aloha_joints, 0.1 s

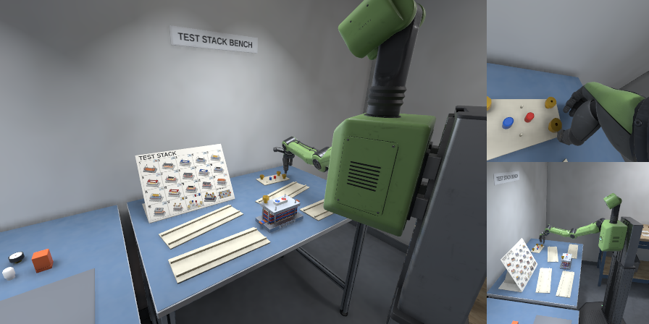R joints 48 35 43 -66 37, 611 -583 64, -2 -2 -100, 51 -86 1, 36, tips 15 21 124, 23 73 126, 6 72 125, -10 40 66. Torso joints 699. Base. Camera -49 560 559, 63 -71 -32, -75 -67 1
[0.831, 0.616, 0.750, -1.148, 0.651, 0.38, 0.015, 0.021, 0.124, 0.023, 0.073, 0.126, 0.006, 0.072, 0.125, -0.010, 0.040, 0.066, 0.699, 0.000, 0.000, 0.000]

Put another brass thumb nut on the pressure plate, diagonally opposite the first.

[0.830, 0.608, 0.739, -1.131, 0.660, 0.38, 0.015, 0.021, 0.124, 0.023, 0.072, 0.126, 0.006, 0.072, 0.125, -0.010, 0.040, 0.065, 0.699, 0.000, 0.000, 0.000]
